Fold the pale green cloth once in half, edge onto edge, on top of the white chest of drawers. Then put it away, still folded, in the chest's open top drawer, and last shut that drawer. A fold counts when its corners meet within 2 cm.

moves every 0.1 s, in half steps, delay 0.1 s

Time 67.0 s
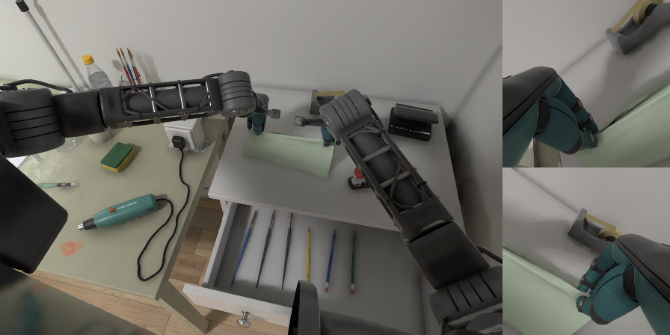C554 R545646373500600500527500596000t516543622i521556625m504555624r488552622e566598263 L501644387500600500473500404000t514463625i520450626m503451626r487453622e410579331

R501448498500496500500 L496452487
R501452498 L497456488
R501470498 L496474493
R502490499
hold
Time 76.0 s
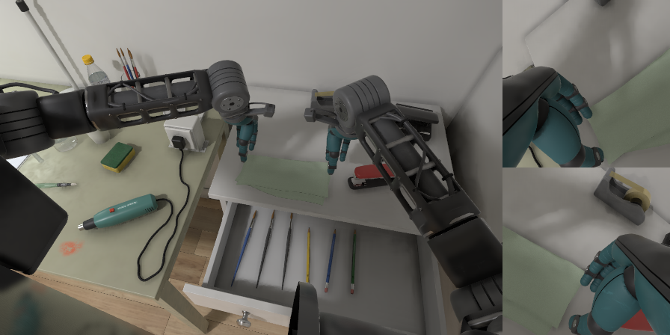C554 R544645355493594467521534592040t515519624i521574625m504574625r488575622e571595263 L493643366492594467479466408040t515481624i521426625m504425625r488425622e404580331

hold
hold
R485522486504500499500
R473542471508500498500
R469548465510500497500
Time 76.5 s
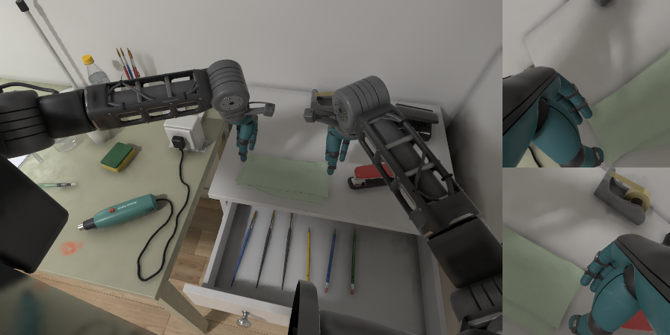C554 R542648353493595468521532592040t515519624i521574625m504574625r488575622e571597259 L493643367493594467479466408040t515481624i521426625m504425625r488425622e404580331

R475542472510500497500
R484536480508500500500
R488532487508500500500
R494528493
R498524499
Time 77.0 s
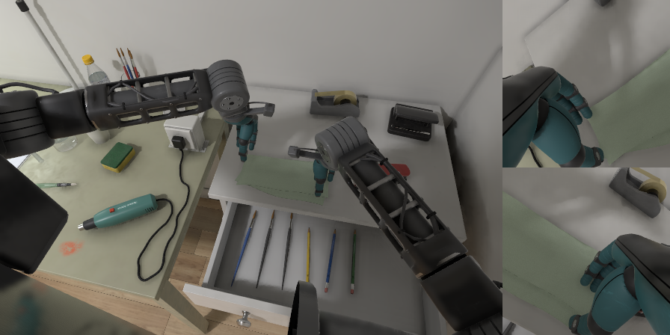C554 R537659347495597476521525595040t515519624i521574625m504574625r488575622e569600252 L493643367493594467479466408040t515481624i521426625m504425625r488425622e404580331

R501518502
R500512500
R500508500
hold
R500500500
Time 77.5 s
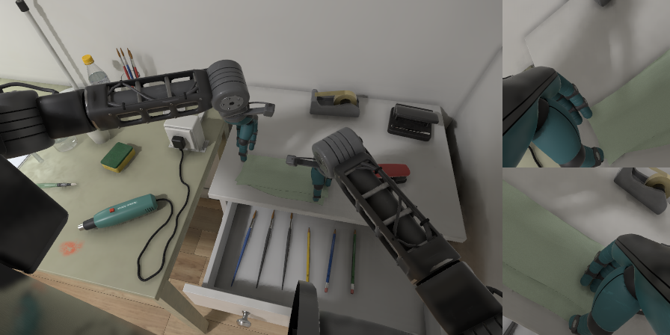C554 R537662347495597476521525595040t515519624i521574625m504574625r488575622e568601252 L493643367492594467479466408040t515481624i521426625m504425625r488425622e404580331

R499498496
R498500492
R496500493
R495500491
R494500487
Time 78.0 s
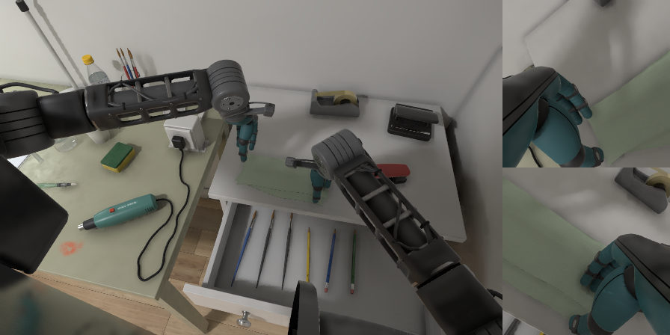C554 R536662346495597476521524595040t515519624i521574625m504574625r488575622e569601251 L493643367492594467479466408040t515481624i521426625m504425625r488425622e404580331

R493500483
R493500483
R495500489
hold
hold
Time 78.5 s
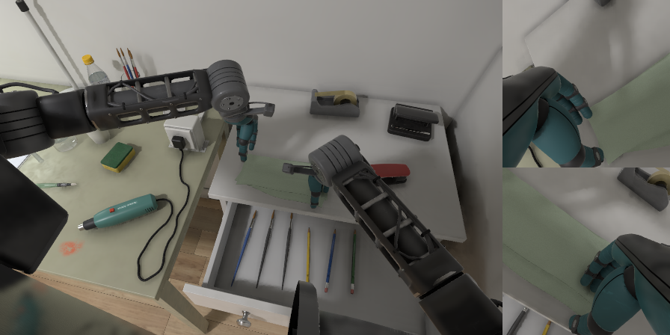C554 R534662343495597476521524595040t515519624i521574625m504574625r488575622e569601248 L493643367493594467479466408040t515481624i521426625m504425625r488425622e404580331

hold
R500492500
R500486500502502499500t500503500i500497500m500497500r500497500
R502490501513502496500t500504500i500499500m500499500r500494500
R504498499523500493500t500504500i500497500m500496500
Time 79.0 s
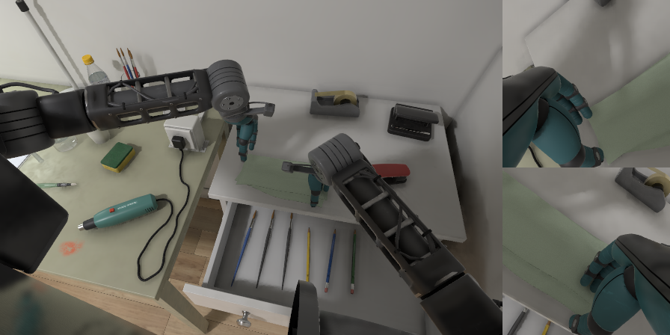C554 R534660343496598480522520595036t515521624i521573625m504573625r488572622e570601247 L493643367493594467479466408040t515481624i521426625m504425625r488425622e404580331

R506504498527500494500t500504500i500496500m500496500
R507506502529500493500t500504500m500495500r500496500
R505508503529500493500t500504500i500496500m500495500
R502508501526500495500t500503500i500496500
R502508499516500497500i500499500m500499500
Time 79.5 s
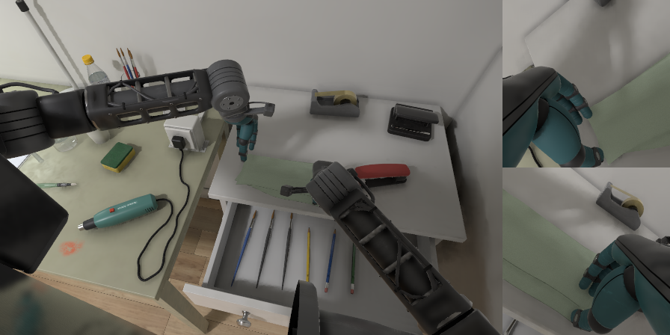C554 R536662344501600504522496597026t515527624i521568625m504567625r488567622e570601238 L493643367493594467479466408040t515481624i521426625m504425625r488425622e404580331

R500508500506500498500t500506499i500497500m500499500
R500508500t500502500i500499500
R500508500t500506498i500496499m500497499
R500508500t500498500i500500501m500500501
R500506500t500497501i500501501m500501501
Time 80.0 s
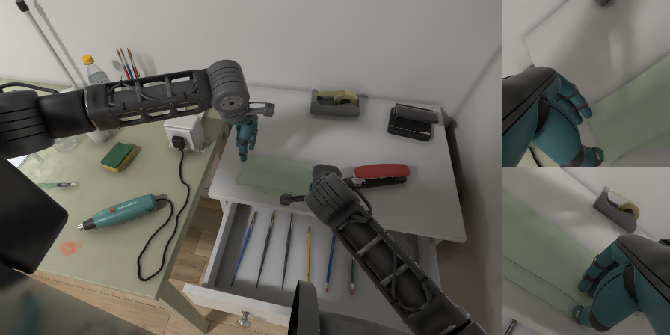C554 R536664344502600508522491597017t515532623i521564625m504564625r488566622e569602236 L493643367492594467479466408040t515481624i521426625m504425625r488425622e404580331

R498504501m500501500
R499506498
Rt500496501
hold
Rt500495501
Rt500494501
hold
R499506496504500499500t500494501
R498506494508500498500t500497501i500498499r500496500
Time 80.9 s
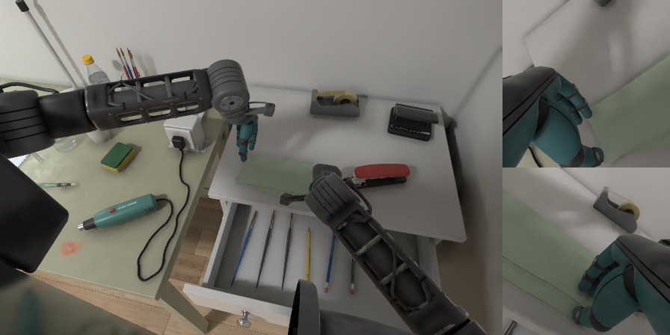C554 R536664345502599510522490597021t515529624i521566626m504565625r488566622e569602235 L493643367493594467479466408040t515481624i521426625m504425625r488425622e404580331

R498506492506500498500t501503500i500495499m500499500r500493500
R500506492504500499500t500502501i500497500m500497501r500497500
R500506494504500499500t501501500i500498500m500499500r500497499e502498493
R499506496506500498500t500501500i500498500m500496500r500500499e502498493
R498506494506500498500t500502499m500499499r500496500
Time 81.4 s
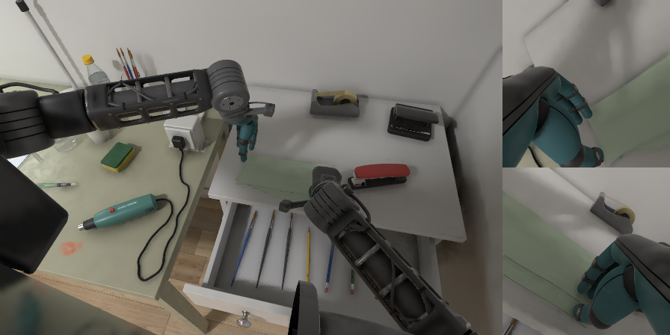C554 R536664344503599514522485597014t515533624i521562625m504563625r488561622e569602233 L493643367493594467479466408040t515481624i521426625m504425625r488425622e404580331

R500506494504500499500t500499501i500499500m500498500r500501500
Rt500501500i500498500r500496500
Rt500495501i500501500m500501500r500501500
Rt500502500i500497500m500499500r500496500
Rt500497501i500501500r500503500
Rt500496502
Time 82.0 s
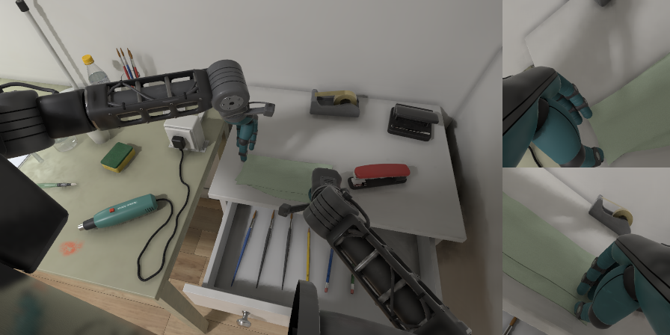C554 R536664343504599517521483596008t515537623i521559625m504561625r488558622e569602232 L493643367492594467479466408040t515481624i521426625m504425625r488425622e404580331

R499504498
Rt500490502i500504500m500504500r500505500
R500506500498500501500t500489501i500504500
R501506504496500501500t500486501i500505500m500506500r500505500
R502506506494500502500t500485501i500505500m500505500r500505500
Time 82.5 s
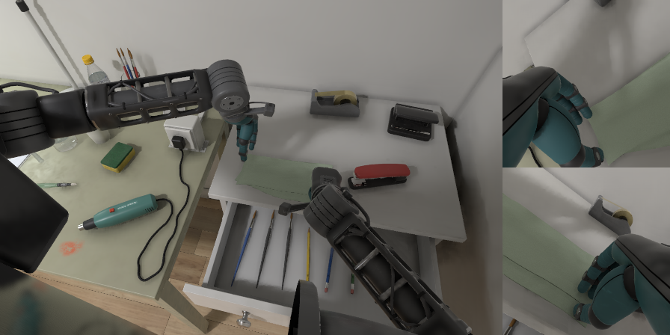C554 R536664344503599516522484596019t515531624i521564625m504565625r488565621e569602233 L493643367492594467479466408040t515481624i521426625m504425625r488425622e404580331

R502506506t500486501
Rt500488501
R499508498498500499500t500490501
R499508496494500500500
R499510496490500503500t500493501
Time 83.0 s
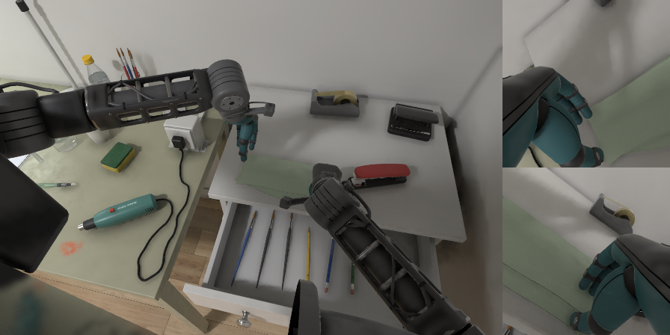C554 R536663346503599514521486597031t515522624i521568625m504568625r488569621e569602235 L493643367492594467479466408040t515481624i521426625m504425625r488425622e404580331

R501510498488500503500t500495501
R501510498490500501500t500501501i500498500m500498500r500498500
R500510494t500505500
Rt500506500i500497500m500497500r500497500
R500508492t500506500
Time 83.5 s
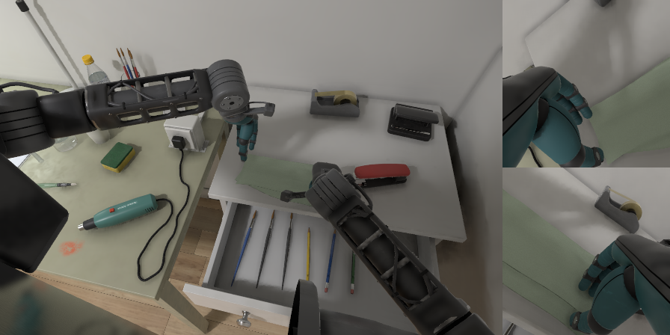C554 R536664345501600507522493597027t515524625i521566625m504566625r488567621e570602237 L493643367492594467479466408040t515481624i521426625m504425625r488425622e404580331

R500508492502502499500t500504499m500499500r500494500
R500508494504502499500t501508498i500496499m500498499r500494500
R500508494t500505500i500496500m500496500r500496500
R500506494502500499500t500502501r500499500
R500506494504500499500t500500502
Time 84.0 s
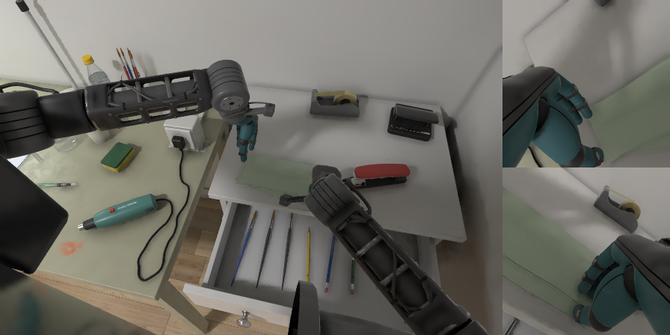C554 R536664344502600508522491597014t515533624i521561625m504562625r488561622e570602236 L493643367493594467479466408040t515481624i521426625m504425625r488425622e404580331

Rt500499500r500496500
Rt500506498i500495499m500498499r500495500
Rt501511497i500492498m500496499
Rt500497501i500501500m500501500r500502500
Rt500499501i500501500m500500501r500499500
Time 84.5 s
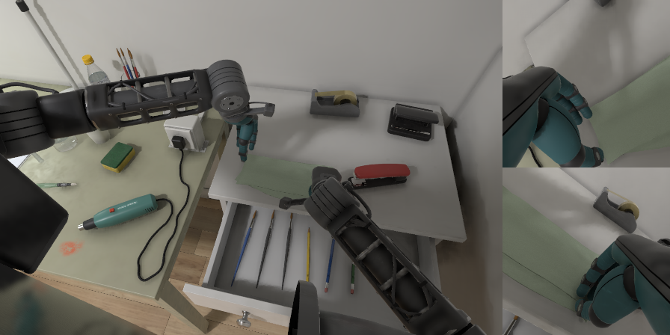C554 R536664343502599510522490597002t516540622i521556624m504559624r488557622e569602235 L493643367492594467479466408040t515481624i521426625m504425625r488425622e404580331

Rt500502500i500499500m500498500r500498500
Rt500503499
R501504498500500500500t500501500i500498500m500499500
R502502499506500498500t500497500i500502500m500501500r500502500
R502500501510500497500t499491502i500507501m500505501r500508500
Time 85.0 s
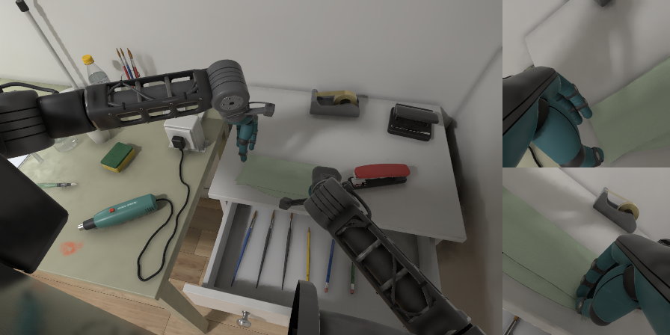C554 R536664344502599511522489597001t516541622i521555624m504558625r488555622e569602235 L493643367492594467479466408040t515481624i521426625m504425625r488425622e404580331

R502500506t499485502i500513501m500511501r500514500
R501500510500500500500t499484502i500511501
R500502508t499485502r500508500
R500504500498500501500t500488501r500503500
R501508498492500502500t500490501i500501500
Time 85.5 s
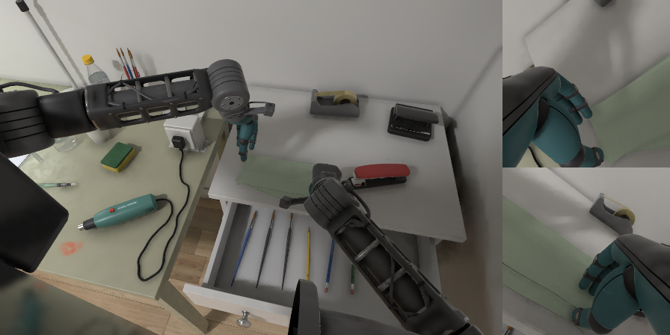C554 R536664346503599514522486597027t515527624i521569625m504569626r488569622e569602235 L493643367492594467479466408040t515481624i521426625m504425625r488425622e404580331

R502510499486500502500
R500510500484500503500t500492501
R499512498484500503500t500496501m500499500r500497500
R498510494488500503500t500504500i500498500m500498500r500494500
R498510492t500503501i500496500m500497500r500497500
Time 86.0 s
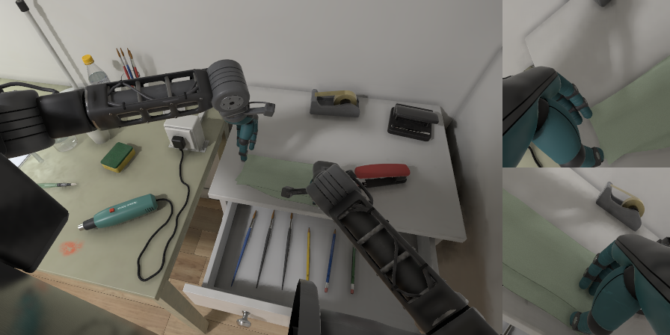C554 R536664346500600502522498598030t515524624i521569625m504568625r488567622e570602240 L493643367492594467479466408040t515481624i521426625m504425625r488425622e404580331

R497508490t500504500m500497500
R497508490t500503500r500496500
Rt501509498i500495499m500496499r500495500
R500508492t501513497i500492498m500495499r500495500
R499508490t501512497r500497500
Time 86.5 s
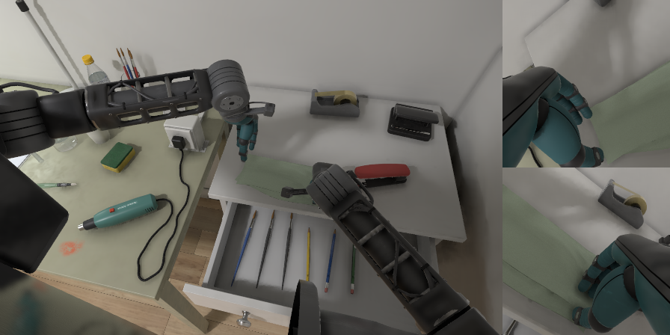C554 R536664345500600502522498598017t515531623i521563625m504564625r488562622e570602239 L493643367493594467479466408040t515481624i521426625m504425625r488425622e404580331

R499506490t501508498i500495499m500497500r500497500
Rt500504499i500496499m500498500r500497500
Rt500503499m500498500
Rt500503499i500497499m500498500r500498500
Rr500498500
Rt500501500i500498500
Rt500500501i500499501
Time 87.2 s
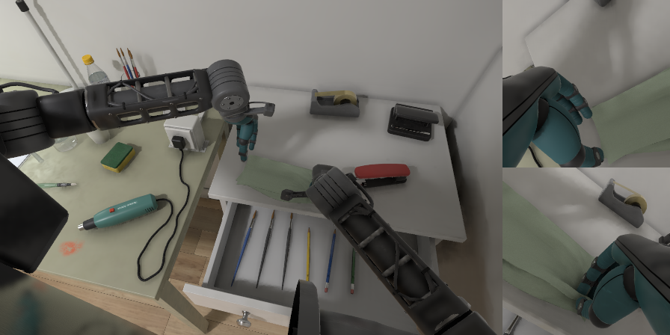C554 R536665344500600502522498598003t516540622i521557624m504558624r488556622e570602238 L493643367492594467479466408040t515481624i521426625m504425625r488425622e404580331

R499506498t500499501m500500501
R500506500t499497501i500502500m500501501r500502500
R501506502t499491502i500507501m500506501r500508500
R502506506t499486502i500512501m500510501r500511500
R502506506t499488502i500509502m500509502r500509500
R502508506t499483501i500513500m500513501r500510500
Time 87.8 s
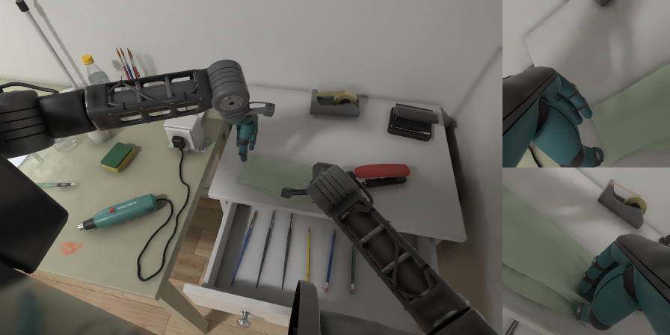C554 R536664345500600502522498598020t515531623i521566625m504566625r488566622e570602239 L493643367492594467479466408040t515481624i521426625m504425625r488425622e404580331

R501508504t500485501i500511500m500511501
Rt500485501i500510500m500510501
R499506498t500488501i500502501m500506501
R501494496498500499500i500497501
R501480498496500499500t501504500i500498500m499500500r500498500
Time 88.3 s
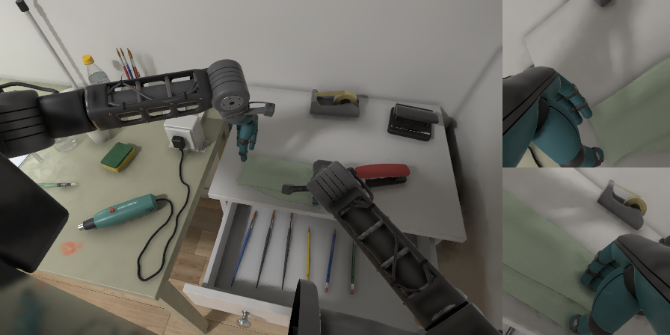C554 R536664346500600501522499598046t515515624i521575626m504577626r488573622e570602240 L493643367492594467479466408040t515481624i521426625m504425625r488425622e404580331

R504466507488500503500t501515498i500496499m500496499
R508458519481500506500t501516498m500495499
R513456530474500505500t500498500i500501500m500498500r500503500
R520458538473500506500t499492501m500501500r500504500
R525456549473498506500
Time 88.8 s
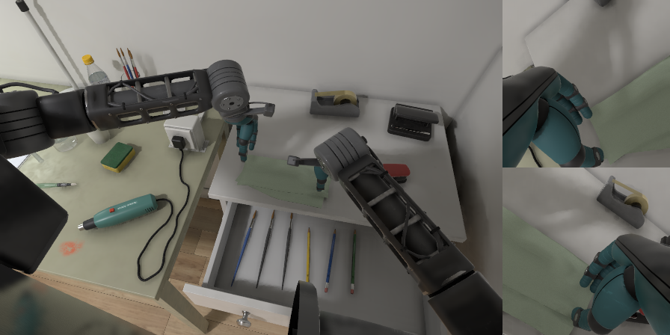C554 R539655350497599485522515596033t516525623i521573625m504573625r488573622e571600248 L493643367492594467479466408040t515481624i521426625m504425625r488425622e404580331

R528456552476498505500m500501500
R516470535487500504500e499482552
R505490511494500502500
hold
hold
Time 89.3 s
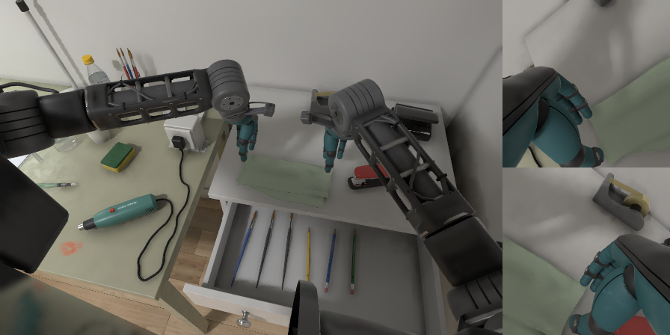C554 R543647358494596471521530593040t515520624i521574625m504575625r488575622e571596263 L493643366492594467479466408040t515481624i521426625m504425625r488425622e404580331

R498516515512500497500 L509520518512500497500
R498532528522500496500 L520540532524500495500
R495538526524500495500 L519546530529500493500
R499536523524502495500 L516544527529500493500
R497536518526502495500 L512542519529500493500
